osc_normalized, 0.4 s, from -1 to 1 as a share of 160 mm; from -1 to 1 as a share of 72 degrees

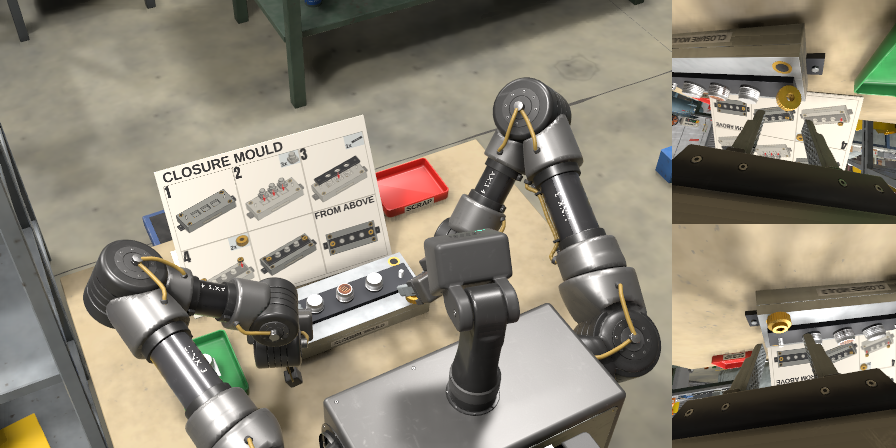R 476 -173 953, 66 13 -74, -19 98 0, 51. L 517 85 970, 74 -31 -60, 39 92 1, 51. Base. Camera -491 430 2299, 63 -29 -72, -44 -90 -3

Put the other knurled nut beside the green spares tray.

[0.018, -0.006, 0.003, 0.007, -0.033, -0.091, 0.07, 0.037, -0.010, 0.012, -0.022, -0.048, -0.104, 0.05, 0.000, 0.000, 0.000]
